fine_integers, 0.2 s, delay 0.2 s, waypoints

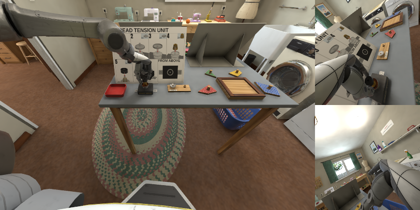R 335 -562 1106, 86 44 -26, 51 -76 40, 71, tips 9 -10 133, 17 108 136, 7 47 80, -11 44 71. L 607 111 880, 0 1 -100, -77 64 1, 20, tips 14 -26 134, 16 -76 136, 7 -47 80, -11 -44 72. Base. Head 5 46. Camera 134 5 1180, 69 6 -72, 8 -100 0
33493,-56211,110608,-22233,-10750,-19011,7137,874,-1013,13300,1677,10761,13568,668,4725,8014,-1079,4361,7128,60671,11097,87984,-13239,28443,119,1980,1445,-2553,13412,1618,-7641,13563,672,-4663,8012,-1068,-4384,7155,0,0,0,797,7997

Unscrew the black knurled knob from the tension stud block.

33517,-56166,110622,-22237,-10762,-19021,7155,878,-985,13311,1707,11225,13436,679,4689,8064,-1077,4362,7117,60669,11105,87960,-13378,28408,77,1175,1545,-3053,13412,1618,-7041,13563,631,-4741,7932,-1067,-4384,7164,-9,-6,-2,678,7997
